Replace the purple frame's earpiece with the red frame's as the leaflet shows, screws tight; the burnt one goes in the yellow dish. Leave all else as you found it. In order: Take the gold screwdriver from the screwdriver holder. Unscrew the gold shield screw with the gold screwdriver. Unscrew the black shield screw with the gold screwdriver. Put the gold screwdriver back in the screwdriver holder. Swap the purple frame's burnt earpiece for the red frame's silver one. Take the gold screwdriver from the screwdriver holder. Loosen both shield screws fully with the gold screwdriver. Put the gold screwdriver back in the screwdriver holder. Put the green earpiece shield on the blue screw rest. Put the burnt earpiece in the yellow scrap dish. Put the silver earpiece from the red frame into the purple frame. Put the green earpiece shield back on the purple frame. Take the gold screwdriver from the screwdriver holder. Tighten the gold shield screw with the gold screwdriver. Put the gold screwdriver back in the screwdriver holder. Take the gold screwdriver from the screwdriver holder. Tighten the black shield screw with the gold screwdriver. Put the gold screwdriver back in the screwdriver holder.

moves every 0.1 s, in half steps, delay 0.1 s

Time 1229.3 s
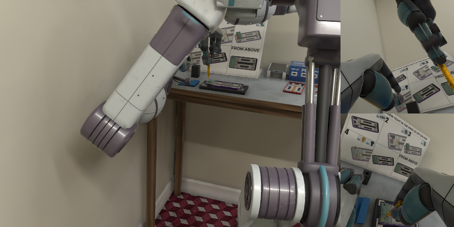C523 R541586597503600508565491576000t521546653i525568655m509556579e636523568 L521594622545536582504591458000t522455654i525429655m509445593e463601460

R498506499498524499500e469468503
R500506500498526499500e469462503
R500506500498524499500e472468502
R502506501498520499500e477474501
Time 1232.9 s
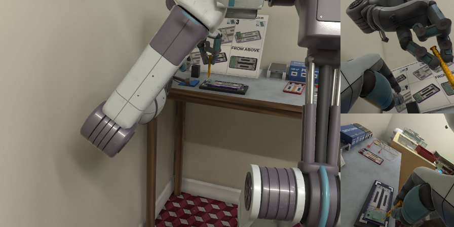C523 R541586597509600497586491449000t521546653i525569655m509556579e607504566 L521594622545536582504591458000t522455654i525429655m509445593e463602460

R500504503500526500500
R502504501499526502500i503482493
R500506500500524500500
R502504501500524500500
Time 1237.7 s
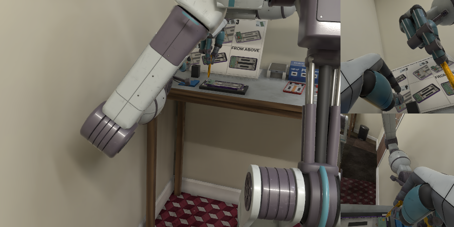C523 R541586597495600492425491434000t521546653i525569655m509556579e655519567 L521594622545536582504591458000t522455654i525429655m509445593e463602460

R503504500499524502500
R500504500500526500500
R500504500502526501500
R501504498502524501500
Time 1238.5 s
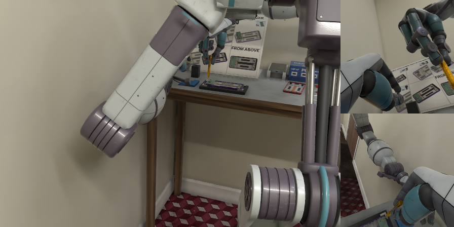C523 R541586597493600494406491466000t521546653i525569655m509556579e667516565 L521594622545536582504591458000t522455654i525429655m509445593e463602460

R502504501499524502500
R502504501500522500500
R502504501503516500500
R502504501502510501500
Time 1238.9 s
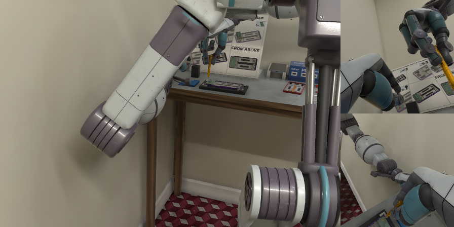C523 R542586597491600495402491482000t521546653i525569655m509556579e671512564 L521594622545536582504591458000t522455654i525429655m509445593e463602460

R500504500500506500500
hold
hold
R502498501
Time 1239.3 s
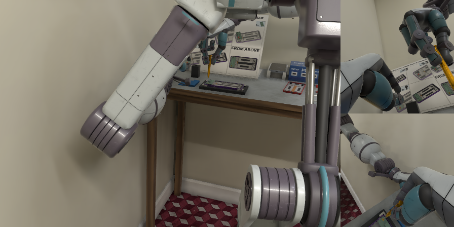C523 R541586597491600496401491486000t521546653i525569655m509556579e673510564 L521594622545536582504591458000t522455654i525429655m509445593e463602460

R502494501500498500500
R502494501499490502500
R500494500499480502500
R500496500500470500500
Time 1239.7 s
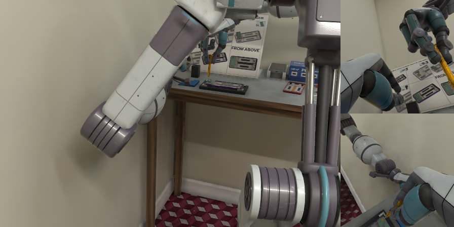C523 R542585598491599495402490481000t521546653i525569655m509556579e672511564 L521594622545536582504591458000t522455654i525429655m509445593e463602460

R497496500501460498500
R497500500500448500500
R497500500500438500500
R497500500500426497500
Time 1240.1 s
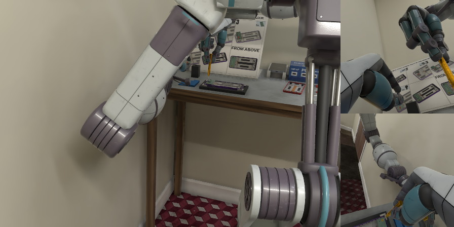C523 R542584597492599493414489450000t521546653i525569655m509556579e665517566 L521594622545536582504591458000t522455654i525429655m509445593e463602460

R497500500500418497500
R496500499500414497500
R496500499500412497500
R496500499502412497500
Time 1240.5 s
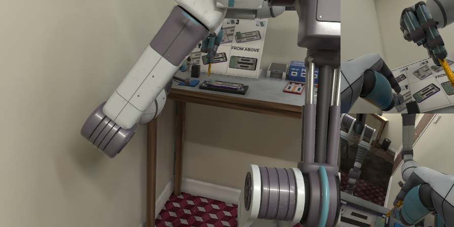C523 R542584597497599490458489410000t521546653i525569655m509556579e645520568 L521594622545536582504591458000t522455654i525429655m509445593e463602460

R497500498502412497500
R498500499502412497500
R497500500502412497500
R497498500503412495500e416456488
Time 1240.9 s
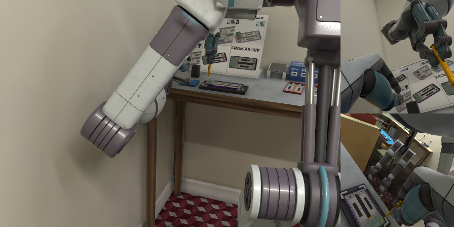C523 R541585597502600490521490403000t521546653i525569655m509556579e622517568 L521594622545536582504591458000t522455654i525429655m509445593e463602460

R498498499503412495500e428432488
R498496499502412497500e445428491
R501500498502412497500
R503500500504412498500e490462498
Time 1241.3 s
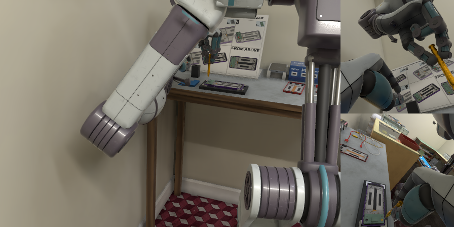C523 R541585597508600494575491435000t521546653i525569655m509556579e608506566 L521595622545536582504591458000t522455654i525429655m509445593e463601460

R503498500504412498500e509478501
R501500498501412498500e525494506
R501500498501412498500e542510510
R500498500503412500500e557518513
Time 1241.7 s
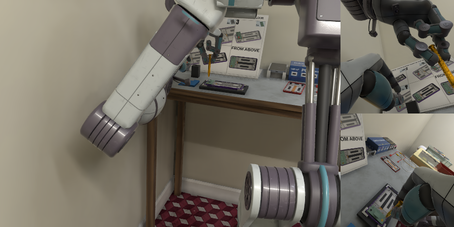C523 R542585597509600501599491494000t521546653i525569655m509556579e609501566 L521595622545536582504591458000t522455654i525429655m509445593e463601460

R501500498503412502500e570528512
R503500500502412501500e581542510
R503496500503412502500e589550506
R501504498503412502500e595554503
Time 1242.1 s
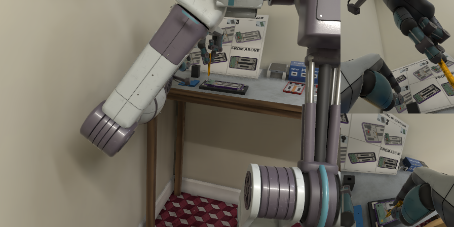C523 R541584597507600506582491556000t521546653i525569655m509556579e623507569 L521594622545536582504591458000t522455654i525429655m509445593e463601460

R500500500503412502500e603550499
R503498500502412501500e608534495
R504498501500412503500e611516492
R504498501502412504500
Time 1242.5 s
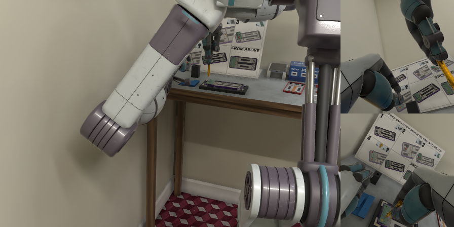C523 R541584597502600509532491594000t521546653i525569655m509556579e643517569 L521594622545536582504591458000t522455654i525429655m509445593e463601460

R504500501502412504500
R503498500499412504500
R503498500499414504500
R504498501499420504500
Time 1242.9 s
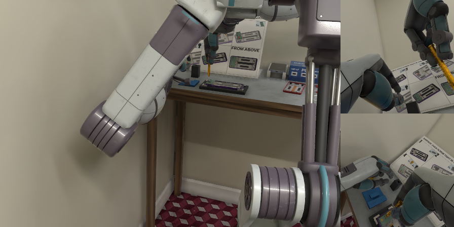C523 R542585597496600508469491595000t521546653i525569655m509556579e664512566 L521594622545536582504591458000t522455654i525429655m509445593e463601460

R503496502498430506500
R500498503497442505500t505518494i503483494
R500500503498452503500
R499498502499464504500
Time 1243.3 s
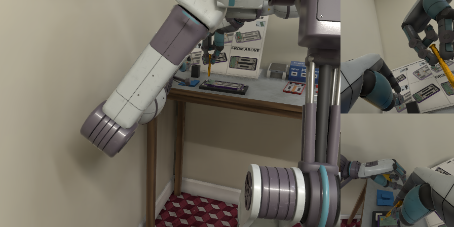C523 R542585597492600505428491569000t522546653i525569655m509556579e676506563 L521594622545536582504591458000t522455654i525429655m509445593e463601460

R499498502499476504500
R500498500499490502500
R500502500499502502500
R501504498499508502500
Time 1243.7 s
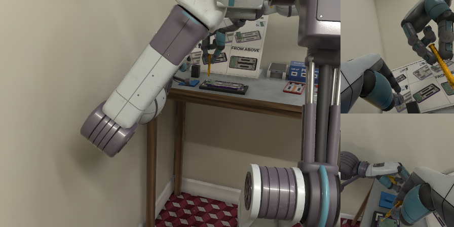C523 R542584598491600503419490558000t522546653i525569655m509556579e678502562 L521594622545536582504591458000t522455654i525429655m509445593e463601460

R501504498500508500500
R500500500500504500500
R500500500
hold
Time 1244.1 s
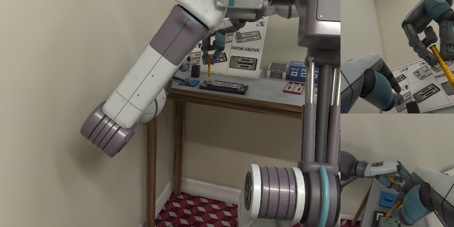C523 R542585597490599503422490562000t522546653i525569655m509556579e678504562 L521594622545536582504591458000t522455654i525429655m509445593e463601460

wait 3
R500502500
R500504500
R498506499
hold
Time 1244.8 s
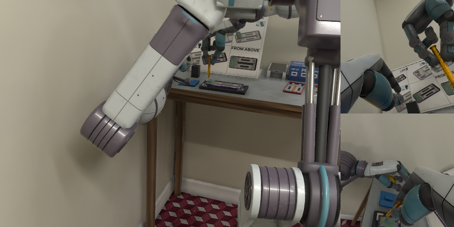C523 R542585597490599504422490562000t522546653i525569655m509556579e678504562 L521594622545536582504591458000t522455654i525429655m509445593e463601460

R500504500t503518494i503482493
hold
hold
hold
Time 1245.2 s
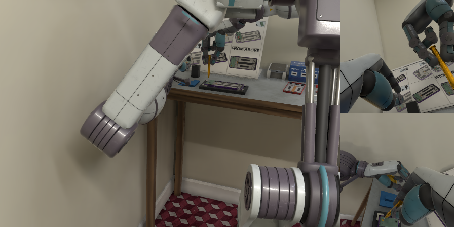C523 R542585597490599504422490562000t522546653i525569655m509556579e678504562 L521594622545536582504591458000t522455654i525429655m509445593e463601460

R500504500500504500500
R500504500500510500500
R500504497500514500500
R500504497500518500500
R498504499500522500500
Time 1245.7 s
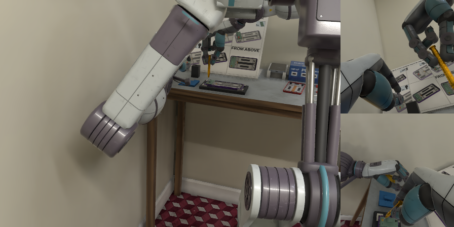C523 R542585597490599504426490566000t522546653i525569655m509556579e678506562 L521594622545536582504591458000t522455654i525429655m509445593e463601460

R500506500500524500500
R498506499501524498500
R500506497501524498500
R498506499500524500500
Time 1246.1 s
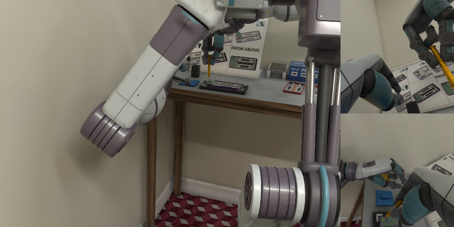C523 R542585597491599506438490578000t522546653i525569655m509556579e676510563 L521594622545536582504591458000t522455654i525429655m509445593e463601460

R500506500500526500500
R500506500501526498500
R498506499501524498500
R498506499501524498500
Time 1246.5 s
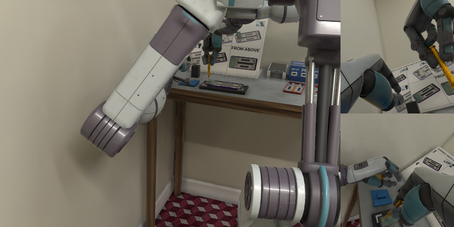C523 R542585597492599507453490588000t522546653i525569655m509556579e673513564 L521594622545536582504591458000t522455654i525429655m509445593e463601460

R500506497498524499500
R500506500498526499500
R500506500501526498500
R498506499501524498500
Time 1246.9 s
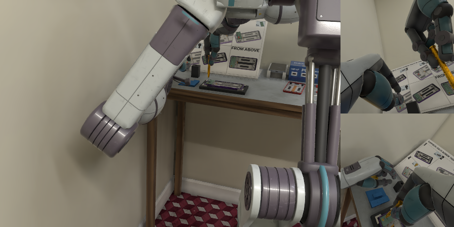C523 R542585597493599508470490595000t522546653i525569655m509556579e668516565 L521594622545536582504591458000t522455654i525429655m509445593e463601460

R498506499500524500500
R498508499498526499500
R498508499500526497500
R499508502501522498500
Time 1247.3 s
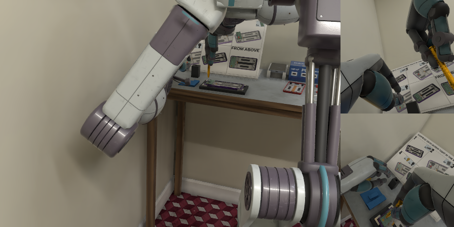C523 R542586597495599509488490599000t522546653i525569655m509556579e663518566 L521594622545536582504591458000t522455654i525429655m509445593e463601460

R500506500501520498500
R501506498500516497500
R501508498498512499500
hold
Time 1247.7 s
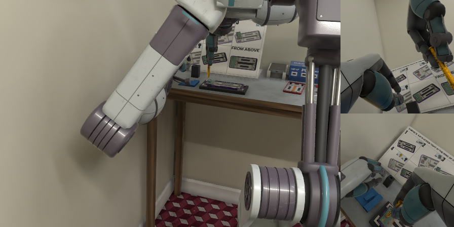C523 R542585597497599510502490599000t522546653i525569655m509556579e658519567 L521594622545536582504591458000t522455654i525429655m509445593e463601460

R500506500
hold
hold
R500506500500504500500
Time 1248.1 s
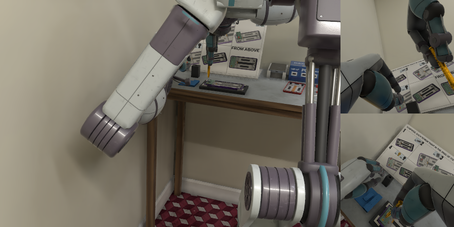C523 R542585597497599510505490599000t522546653i525569655m509556579e657519567 L521594622545536582504591458000t522455654i525429655m509445593e463601460

R498506499500510500500
R497508500500514500500
R499508502500518497500
R500506500500522497500
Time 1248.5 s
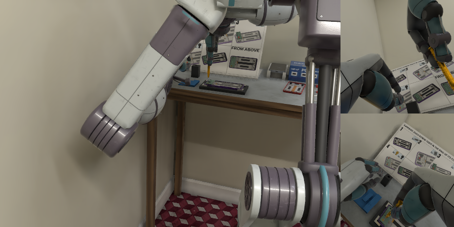C523 R541586597497599510511490599000t522546653i525569655m509556579e655520567 L521594622545536582504591458000t522455654i525429655m509445593e463601460

R498506499500524500500
R499506502500524500500e468496504
R499506502498524499500
R498506499500524497500
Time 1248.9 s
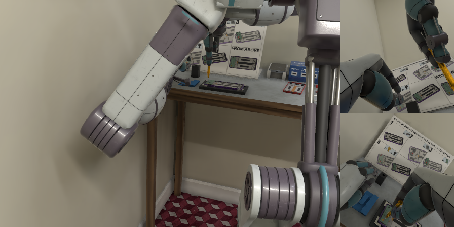C523 R542586597499599511527490596000t522546653i525569655m509556579e649521568 L521594622545536582504591458000t522455654i525429655m509445593e463601460

R498506499500526497500
R498506499500526500500
R500508500500524500500
R500508500500524497500
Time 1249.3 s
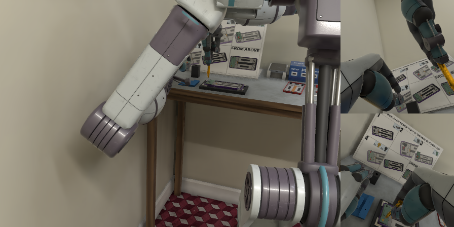C523 R541585597501599510544490589000t522546653i525569655m509556579e643523568 L521594622545536582504591458000t522455654i525429655m509445593e463602460

R500506500500524497500
R499506502500524500500
R500506500500526500500
R500506500498526499500e467486502
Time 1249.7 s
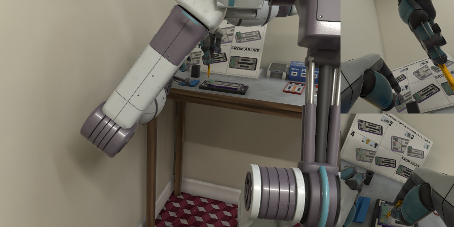C523 R541586597503599510559490580000t522546653i525569655m509556579e637525568 L521594622545536582504591458000t522455654i525429655m509445593e463601460

R498506499500524497500e465460505
R498506499500524497500e465454505
R500506500498524499500e469462503
R500506500500524500500e472468502
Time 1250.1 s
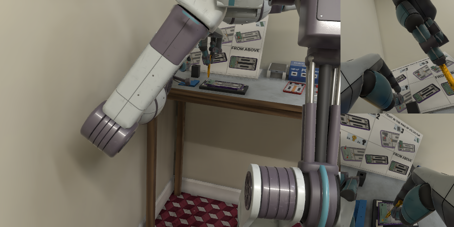C523 R542586597505599509573490568000t522546653i525569655m509556579e631519568 L521594622545536582504591458000t522455654i525429655m509445593e463601460

R500506500500520500500e474474502
R500506500498516499500t502517494e480482501
R500506500498512499500
Re493496500
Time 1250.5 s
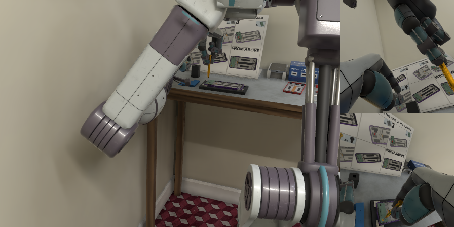C523 R541586597506599508582490556000t522546653i525569655m509556579e626513569 L521594622545536582504591458000t522455654i525429655m509445593e463601460

hold
hold
hold
R500506500500504500500e494496498
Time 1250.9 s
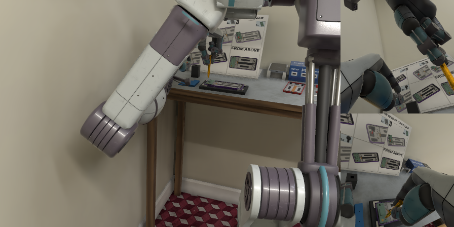C523 R542586597507599508584490554000t521546653i525569655m509556579e625512569 L521594622545536582504591458000t522455654i525429655m509445593e463602460

R497506500500510500500e487492498
R497506500500514500500e480486498
R497506500498518499500e477484498
R499506502498520499500e474482499
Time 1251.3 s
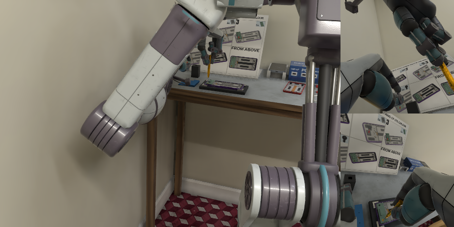C523 R541586597507599508587490548000t521546653i525569655m509556579e623510568 L521594622545536582504591458000t522455654i525429655m509445593e463601460

R500506500501524498500e475484497
R500506500501524498500e473484496
R500506500500524500500e473484496
R500506500498524499500e476488496
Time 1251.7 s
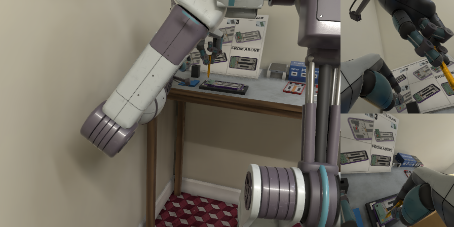C523 R541586597509599507594489533000t521546653i525569655m509556579e618506568 L521594622545536582504591458000t522455654i525429655m509445593e463601460

R500506500498526499500e478492497
R500506503500526500500e479492495
R500506503500524500500e481492496
R499506502498524499500e481492496
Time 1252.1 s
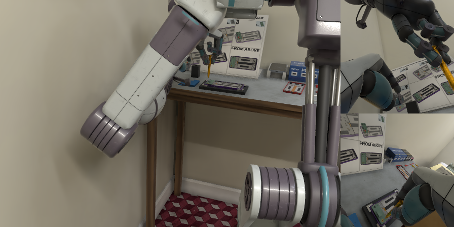C523 R542586597510599505598489515000t521546652i525569655m509556579e613504567 L521594622545536582504591458000t522455654i525429655m509445593e463601460

R500506500497524500500e482498497
R499504502500524500500e483498496
R499506502500524500500e483498496
R500506500498524499500e485500497
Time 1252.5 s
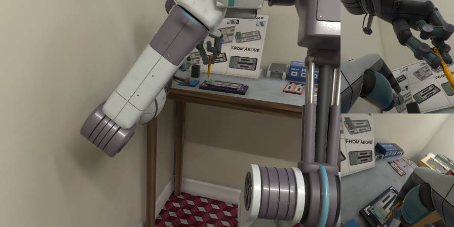C523 R541586597511599503599489498000t521546652i525569655m509556579e610502566 L521594622545536582504591458000t522455654i525429655m509445593e463601460

R500504500498526499500t504517495e488500496
R499504502500526500500
R499506502499524502500e491502496
R499506502499522502500
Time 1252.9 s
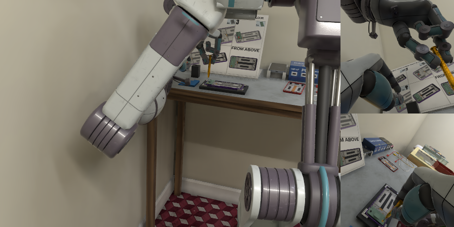C523 R541586597512599501597489479000t521546653i525569655m509556579e607502566 L521594622545536582504591458000t522455654i525429655m509445593e463602460

R500506500500520500500e490500498
R501506498498516499500
R500506500498510499500
R499506502500506500500
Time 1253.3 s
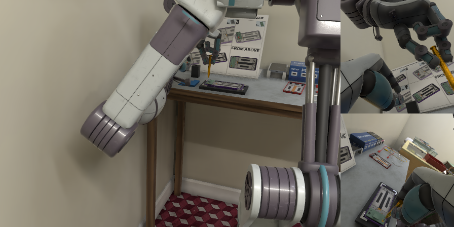C523 R541586597512599499593489465000t521546653i525569655m509556579e605502565 L521594622545536582504591458000t522455654i525429655m509445593e463601460

hold
hold
R502506501499504502500
R502506501499508502500
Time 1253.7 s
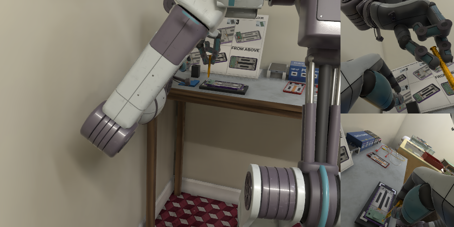C523 R541586597512599499592489463000t521546653i525569655m509556579e605502565 L521594622545536582504591458000t522455654i525429655m509445593e463601460

R502506501500514500500e496500499
R500506503498518499500
R499506502498522499500
R500506500500524500500e498508499
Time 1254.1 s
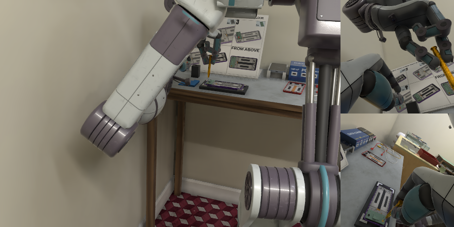C523 R541586597512599498588489454000t521546653i525569655m509556579e604502565 L521594622545536582504591458000t522455654i525429655m509445593e463601460

R502506501500524500500
R502506501499524502500
R500506500499526502500t505517494
R500506503500526500500
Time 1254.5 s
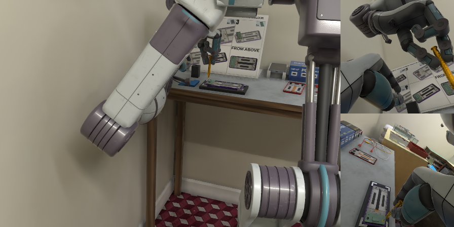C523 R541586597511599496579489439000t521546653i525569655m509556579e604504565 L521594622545536582504591458000t522455654i525429655m509445593e463601460

R500506503498524499500
R502504501500524500500
R500506500500526500500
R502506501499526502500e515524503
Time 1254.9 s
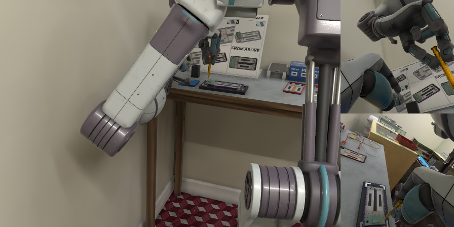C523 R541586597510599494566489426000t521546653i525569655m509556579e606506565 L521594622545536582504591458000t522455654i525429655m509445593e463601460

R502504501499526502500e518530505
R502506501500526500500
R502506501500524500500e517524504
R499506502499524502500e518532503
